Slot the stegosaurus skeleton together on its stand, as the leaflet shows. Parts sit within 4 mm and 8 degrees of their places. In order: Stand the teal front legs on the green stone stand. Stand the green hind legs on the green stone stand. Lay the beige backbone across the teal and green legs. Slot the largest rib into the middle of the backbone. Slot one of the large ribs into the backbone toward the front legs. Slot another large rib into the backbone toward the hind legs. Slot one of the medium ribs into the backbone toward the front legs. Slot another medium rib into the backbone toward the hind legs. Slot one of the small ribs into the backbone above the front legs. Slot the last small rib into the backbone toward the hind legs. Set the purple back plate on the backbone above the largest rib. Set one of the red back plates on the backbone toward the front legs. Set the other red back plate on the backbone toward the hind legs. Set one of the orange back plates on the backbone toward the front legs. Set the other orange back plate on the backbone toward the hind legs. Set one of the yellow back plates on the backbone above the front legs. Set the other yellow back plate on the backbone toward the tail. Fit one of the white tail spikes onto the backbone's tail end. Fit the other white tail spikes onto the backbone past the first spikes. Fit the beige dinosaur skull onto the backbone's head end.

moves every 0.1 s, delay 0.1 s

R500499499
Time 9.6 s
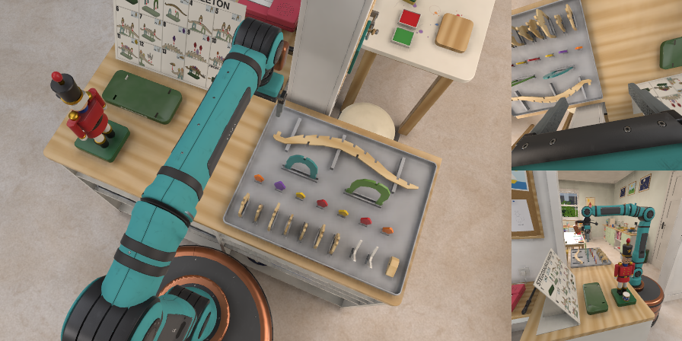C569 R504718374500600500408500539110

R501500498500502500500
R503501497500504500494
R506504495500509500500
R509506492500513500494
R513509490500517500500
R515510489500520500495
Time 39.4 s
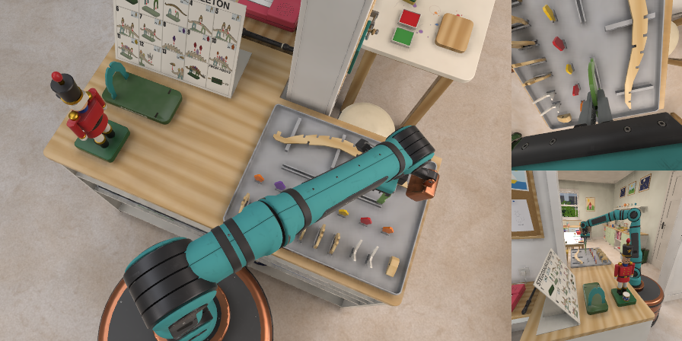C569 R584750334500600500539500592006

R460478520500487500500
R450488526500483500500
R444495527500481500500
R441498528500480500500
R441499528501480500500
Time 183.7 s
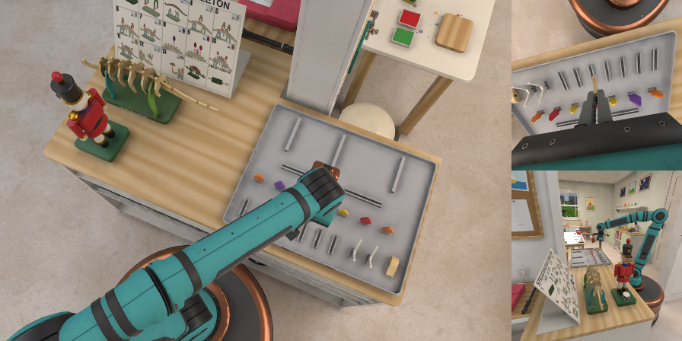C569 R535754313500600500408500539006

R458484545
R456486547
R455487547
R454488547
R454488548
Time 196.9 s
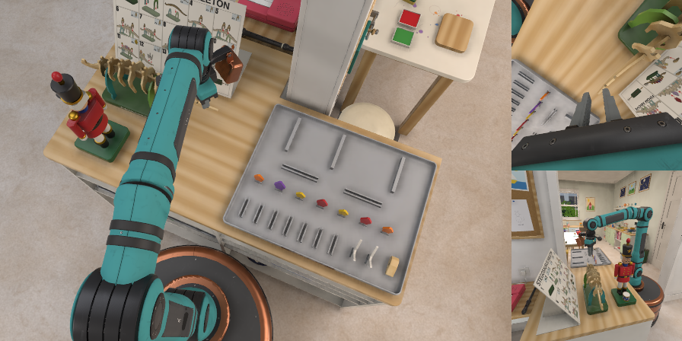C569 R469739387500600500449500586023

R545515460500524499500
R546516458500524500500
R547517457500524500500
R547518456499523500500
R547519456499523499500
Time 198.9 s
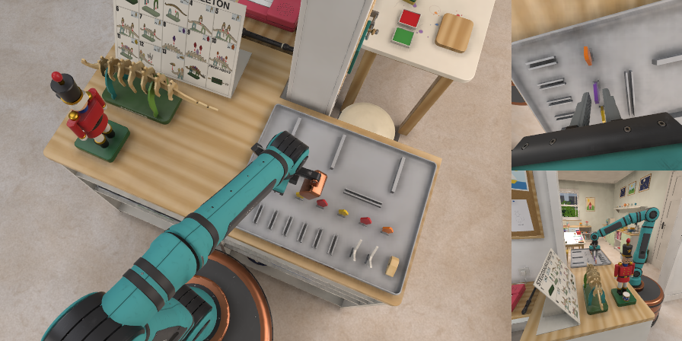C569 R522775341500600500539500592023

R500507500500501500500
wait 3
R499499499
hold
R498499499
hold
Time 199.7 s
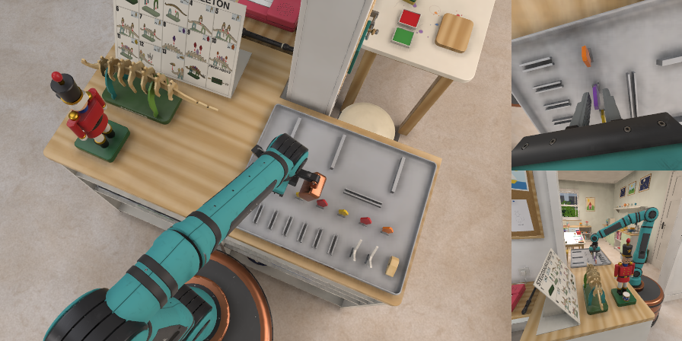C569 R522778341500600500539500592023

hold
hold
R499500500500500500478
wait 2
R499499499
hold
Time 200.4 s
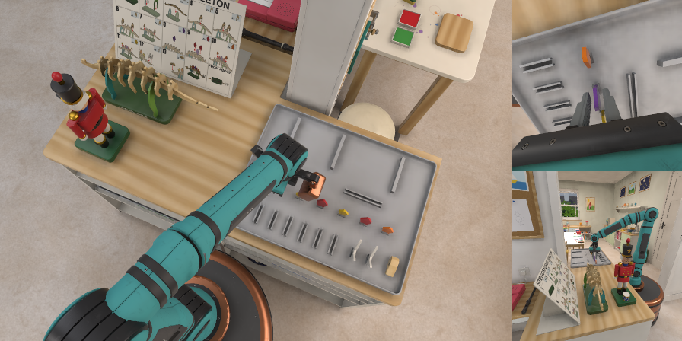C569 R521778341500600500539500592015

hold
hold
hold
R500492499
R500483499
R501470499
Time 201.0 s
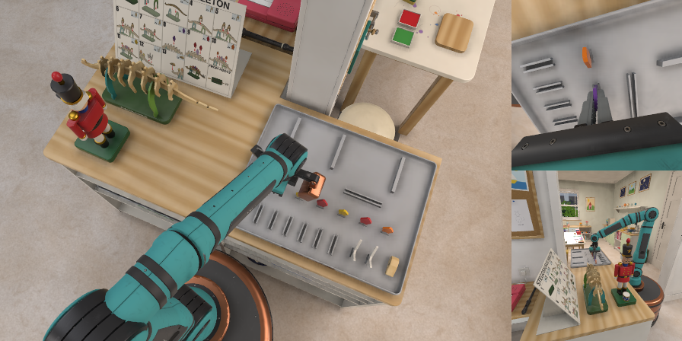C569 R521777341500600500539500592006

R500460501
R496453505
R490451510
R480455518
R469461527500499500500
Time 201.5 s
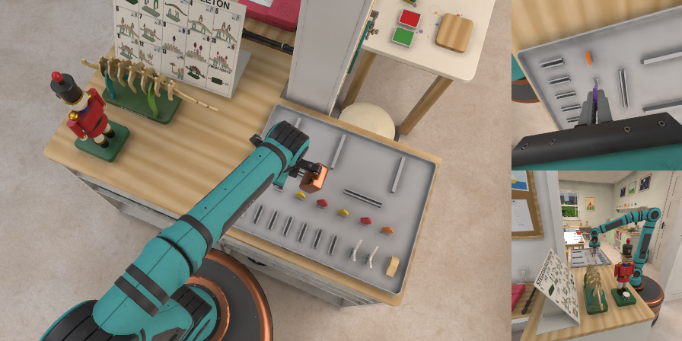C569 R520762343500600500539500592005

R461468533
R456471537
R454473537
R453473537
R452474537
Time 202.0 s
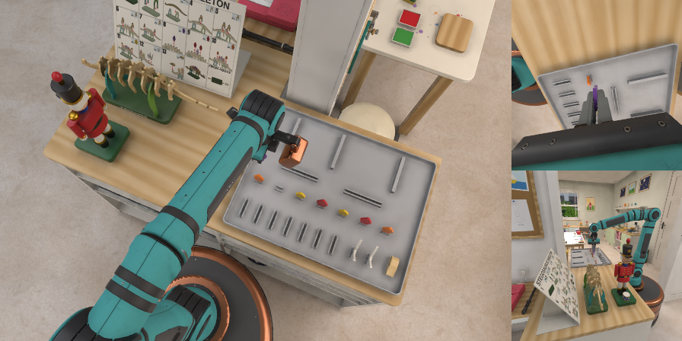C569 R505750356501600499539500592005

R452474537
R452475536
R453475536
R453475536
R453475537
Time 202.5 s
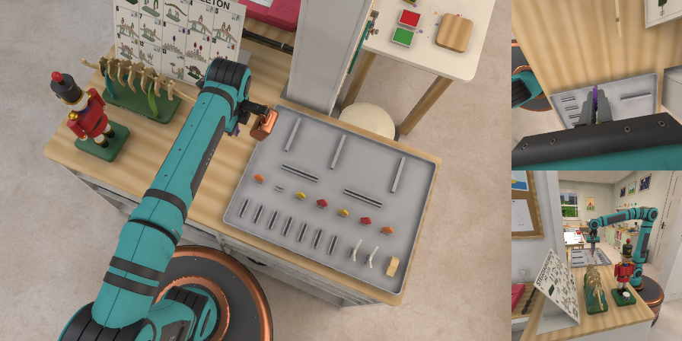C569 R487740370501600500539500592005

R453475538500499501500
R453475538
R452476538
R451478538
R450482536
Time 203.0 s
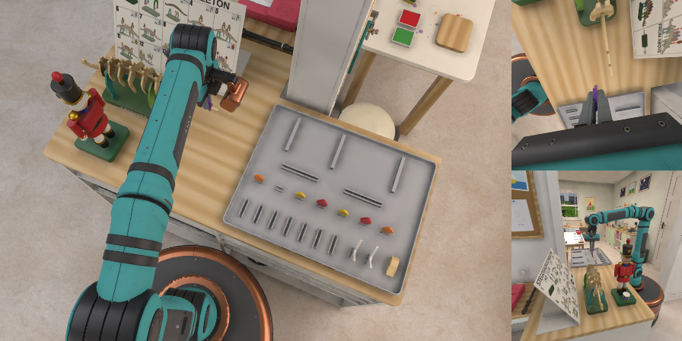C569 R469731384501600499538501593005

R448486535
R446490533
R445493532
R445494532
R445495533
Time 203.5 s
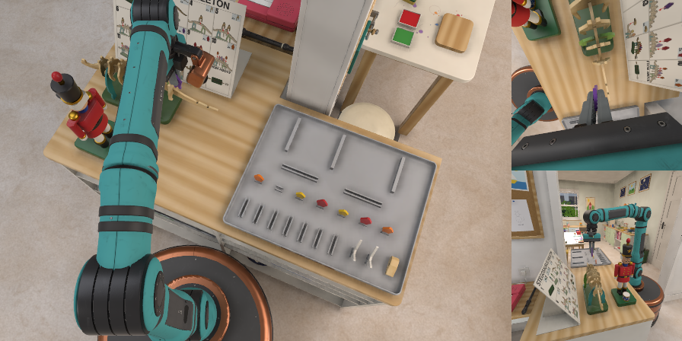C569 R449726398501600499538501593005

R444495532
R444494531
R446494530
R449495528
R456498524
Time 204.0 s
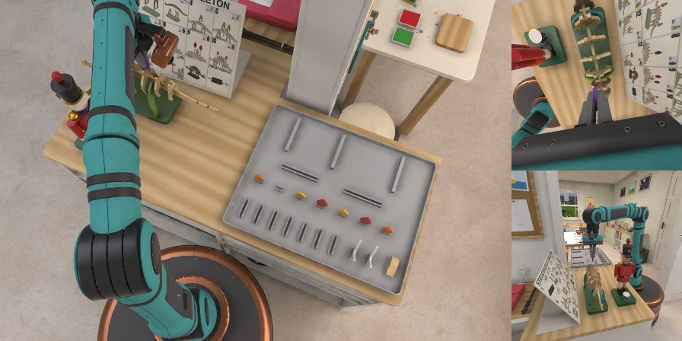C569 R427724410501600499538501593005

R465501519
R478507511
R489511505
R496510502
R500506500
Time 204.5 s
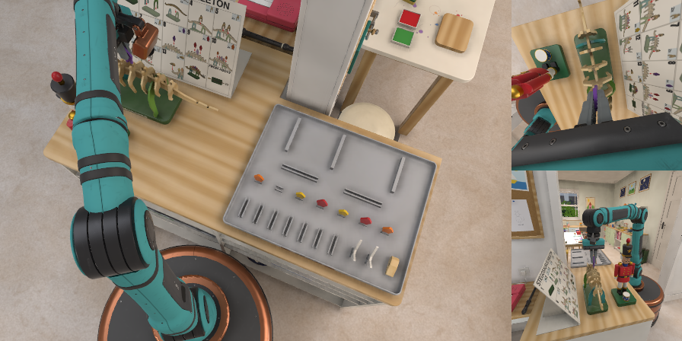C569 R416727416500600499538501593005

hold
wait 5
R501498498
R502498498
hold
hold
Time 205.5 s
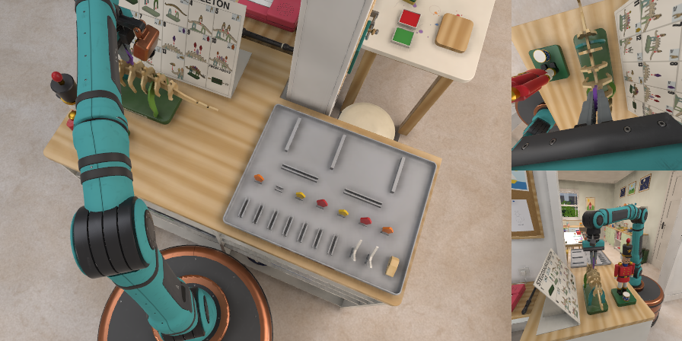C569 R416728416500600499538501593005

hold
R500498499
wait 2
R501499499
R501500499
R501501499
R501502499
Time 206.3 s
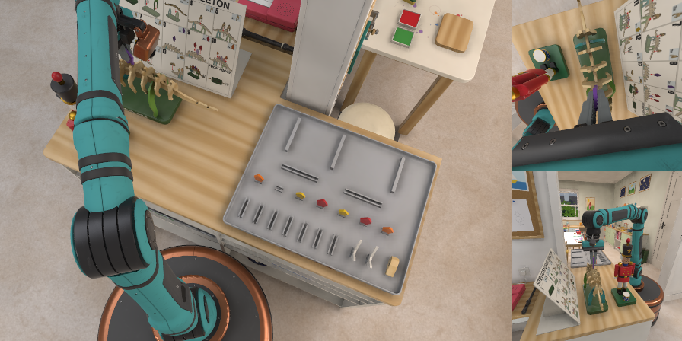C569 R417728416500600499538501593005

R501503499
R501504499
R500504499
R500503499
R500503499
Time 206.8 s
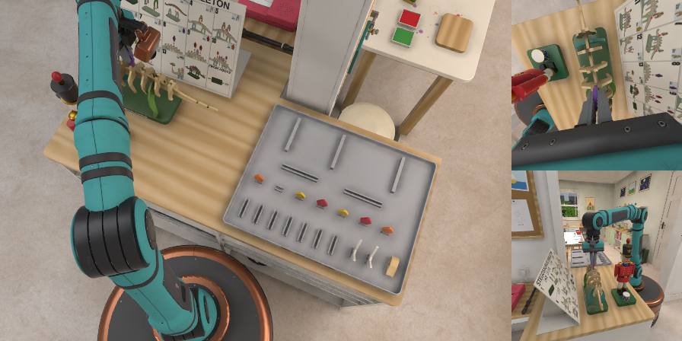C569 R417730416500600499538501593005

R500503499
R501504499
R501504499
R501504498
R501503498
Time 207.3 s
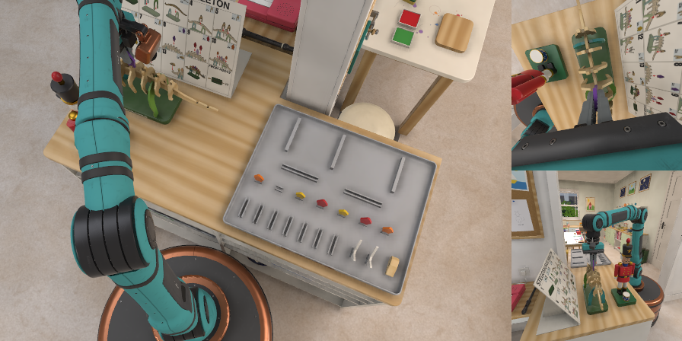C569 R417732417500600499538501593005

R501503498
R501503499
R500503499
R500503499
hold
